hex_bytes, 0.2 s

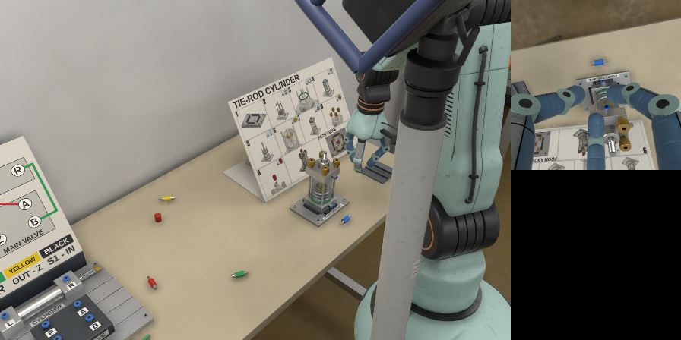R 255 710 958, 0 100 0, -100 0 -8, 27, tips 0 -21 146, 19 10 146, -19 11 146. Base. Camera 916, 0 61 79, 100 0 0

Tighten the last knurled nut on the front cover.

6648DE85D7F87FF884CF2800800800800800800800800800800800800
